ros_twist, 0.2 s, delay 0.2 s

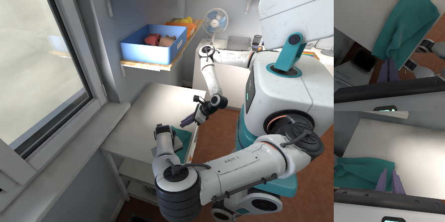R 403 -61 870, 63 0 -77, -1 -100 0, 16. L 402 168 820, -3 -15 -99, -69 -71 13, 3. Base. Camera 254 578 1545, 27 -70 -66, -94 -34 -2

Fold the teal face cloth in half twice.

right_twist: {linear: {x: -0.012, y: 0.000, z: -0.016}, angular: {x: 0.00, y: 0.16, z: 0.00}}
right_gripper: {position: 0.013}
left_twist: {linear: {x: -0.006, y: 0.002, z: 0.006}, angular: {x: 0.01, y: -0.13, z: -0.61}}
left_gripper: {position: 0.005}
cmd_vel: {linear: {x: 0.000, y: 0.000}, angular: {z: 0.00}}
